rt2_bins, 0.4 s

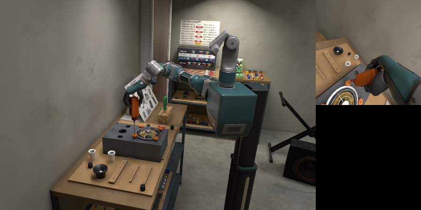R 478 -166 324, 2 -8 -100, 100 5 1, 36, tips 3 18 123, 22 66 124, 6 72 125, -13 74 120, -28 69 109. Base. Camera 469 1100 836, -9 -92 -37, -100 8 2

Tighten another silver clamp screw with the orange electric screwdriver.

0 127 128 131 128 128 174 198 128 128 128 128 128 128 128 128 128 128 128 128 128 128 128 128 128 128
